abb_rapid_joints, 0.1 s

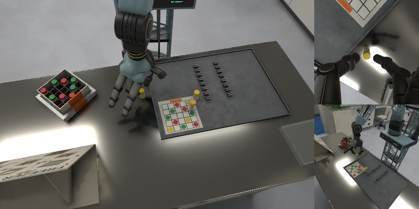R joints -17 27 -21 127 19 30 20, 565 -12 940, 0 0 -100, 77 -63 0, 31, tips 0 -28 176, 30 124 157, 0 26 178, -30 124 157. Torso joints 530. Camera 1022 30 1583, -51 2 -86, 4 100 0
MoveAbsJ [-16.8,26.7,-21.1,126.9,19.4,29.6,20.1], vmax, fine, tool0;
g_MoveTo 30.9;
Set_thumb [0.0,-28.2,175.7];
Set_index [30.3,124.0,157.4];
Set_middle [0.0,26.0,178.1];
Set_ring [-30.3,124.4,156.9];
Set_torso [530.1];

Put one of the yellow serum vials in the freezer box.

MoveAbsJ [-16.0,28.0,-20.1,127.1,20.4,27.9,19.3], vmax, fine, tool0;
g_MoveTo 31.7;
Set_thumb [0.0,-28.7,175.8];
Set_index [30.3,124.3,157.1];
Set_middle [0.0,25.7,178.4];
